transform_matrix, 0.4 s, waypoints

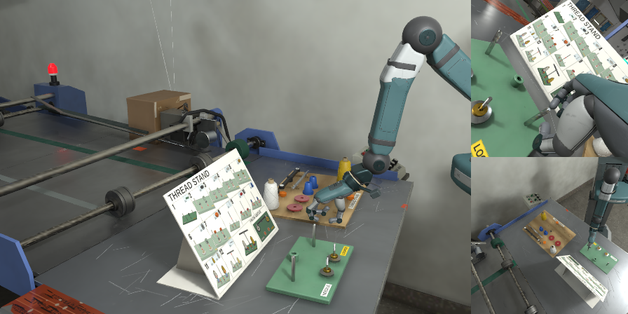R 525 -99 96, 14 -7 -99, 97 -19 15, 16, tips 17 25 106, 17 69 108, 7 43 74. Base. Camera 1010 1162 757, -17 -93 -32, -98 18 -2
matrix: 0.196 0.970 0.144 0.525 0.980 -0.187 -0.070 -0.099 -0.041 0.155 -0.987 0.096; gripper: 0.016; thumb: 0.017 0.025 0.106; index: 0.017 0.069 0.108; middle: 0.007 0.043 0.074
base: 0.000 0.000 0.000

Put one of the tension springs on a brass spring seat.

matrix: 0.364 0.930 0.053 0.530 0.923 -0.352 -0.156 -0.254 -0.126 0.106 -0.986 0.110; thumb: 0.017 0.026 0.107
